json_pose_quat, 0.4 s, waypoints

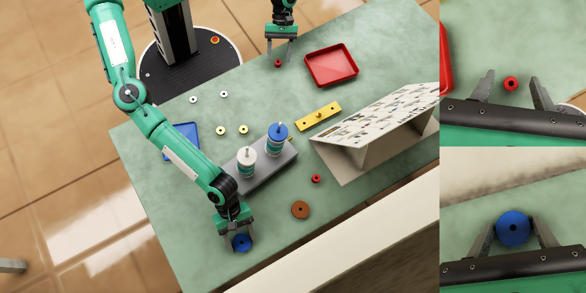R 945 -267 17, 66 -9 -74, -13 -99 0, 64. L 464 191 43, 55 -38 -74, -57 -82 0, 58. Base. Camera 1042 -342 1155, -33 15 -93, 51 86 -5
{"right": {"position": [0.945, -0.267, 0.017], "rotation": [0.025, 0.931, -0.062, 0.358], "gripper": 0.064}, "left": {"position": [0.464, 0.191, 0.043], "rotation": [0.106, 0.892, -0.276, 0.343], "gripper": 0.058}, "base": [0.000, 0.000, 0.000]}

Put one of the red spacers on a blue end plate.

{"right": {"rotation": [0.025, 0.932, -0.061, 0.357], "gripper": 0.046}, "left": {"position": [0.466, 0.191, 0.029], "rotation": [0.107, 0.891, -0.278, 0.342], "gripper": 0.046}}
